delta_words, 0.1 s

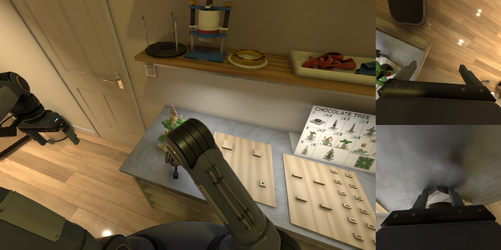R -62 734 459, -5 86 51, -99 0 -10, 52. L -473 423 335, 0 100 0, -100 0 -3, 110. Base. Camera 1611, 0 71 70, 100 0 0

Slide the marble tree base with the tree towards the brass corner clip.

R away 9 tipaway 0 close 1 L right 0 B500500500
